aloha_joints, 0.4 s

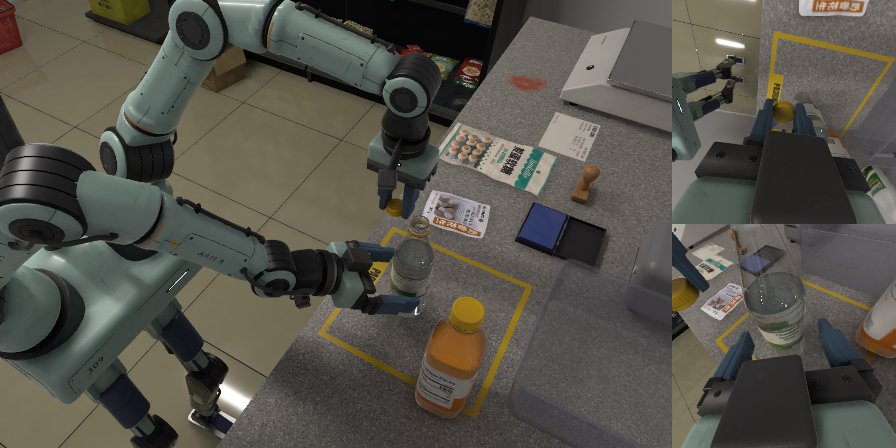R joints -41 46 -10 102 -19 -21 1, 490 213 82, 60 65 -45, 74 -68 0, 94. L joints -17 22 -28 76 -9 77 82, 443 292 162, 0 0 -100, 100 0 0, 30. Torso joints 340. Camera 668 -279 793, -34 57 -75, 86 51 0
[-0.291, 0.390, -0.486, 1.328, -0.157, 1.344, 1.430, 0.32, -0.720, 0.797, -0.181, 1.777, -0.335, -0.363, 0.023, 1.00, 0.340]

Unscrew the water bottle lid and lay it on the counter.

[-0.116, 0.422, -0.362, 1.588, -0.212, 1.027, 0.699, 0.00, -0.865, 0.686, -0.380, 2.038, -0.063, -0.541, -0.086, 1.00, 0.340]
